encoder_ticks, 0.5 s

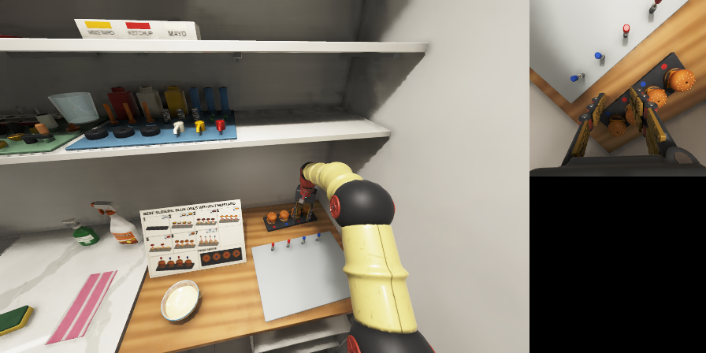R joints 3 23 24 72 0 60 24, 697 -31 115, 1 0 -100, 45 89 1, 50. Torso joints 198. Base. Camera 67 188 807, 82 -3 -57, -4 -100 0
2080,2304,2323,2868,2051,2736,2317,50,198,0,0,2048

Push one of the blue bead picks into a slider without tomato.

2162,2206,2368,2983,2053,2682,2069,30,198,0,0,2048
